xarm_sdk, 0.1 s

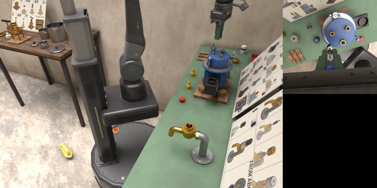R 459 -92 1041, 1 1 -100, -78 -63 -1, 13. Base. Camera -49 -948 1459, 12 78 -61, 98 -20 -6
arm.set_servo_cartesian([459.1, -91.8, 1040.7, -179.3, 0.1, -50.9])
arm.set_gripper_position(101)
base.move(0.0, 0.0, 0.0)

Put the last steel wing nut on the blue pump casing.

arm.set_servo_cartesian([419.4, -130.4, 1053.6, -180.1, 0.0, -48.2])
arm.set_gripper_position(51)
base.move(0.0, 0.1, 0.0)
